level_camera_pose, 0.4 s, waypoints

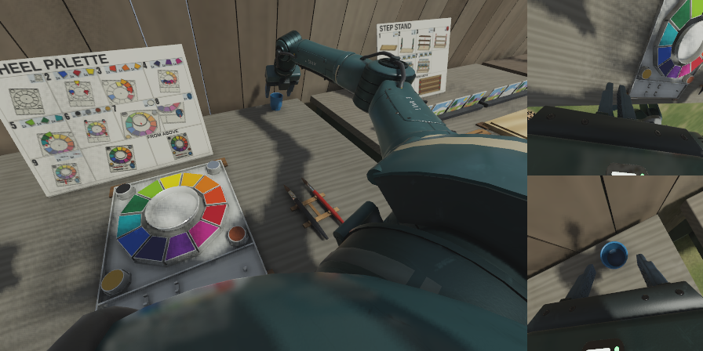R 56 314 750, -8 85 52, 99 0 16, 74. L -391 257 48, 27 96 11, 88 -29 37, 9. Base. Head -39 46. Camera 390, 0 72 70, 100 0 0
R514579437492585552599500516074 L402564262527596511588471537009 B500500500 E500500

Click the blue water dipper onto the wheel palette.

R513581439492585552599500516070 L402564262527596511588471537010 E501500
